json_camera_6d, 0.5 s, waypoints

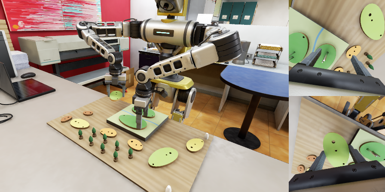R -161 -9 915, -5 90 43, 100 2 7, 72. L -8 105 716, -5 90 43, -26 40 -88, 96. Base. Camera 496, 4 -90 -43
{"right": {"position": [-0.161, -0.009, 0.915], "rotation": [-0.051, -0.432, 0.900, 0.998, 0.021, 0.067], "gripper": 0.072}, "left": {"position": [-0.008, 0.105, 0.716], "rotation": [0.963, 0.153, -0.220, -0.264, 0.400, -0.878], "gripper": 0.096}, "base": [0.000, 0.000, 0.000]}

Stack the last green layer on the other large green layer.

{"right": {"position": [-0.034, 0.009, 0.868], "rotation": [-0.714, -0.326, 0.619, 0.698, -0.276, 0.660], "gripper": 0.063}, "left": {"position": [0.066, 0.183, 0.630], "rotation": [0.917, -0.137, 0.374, 0.396, 0.408, -0.822], "gripper": 0.093}, "base": [0.000, 0.000, 0.000]}
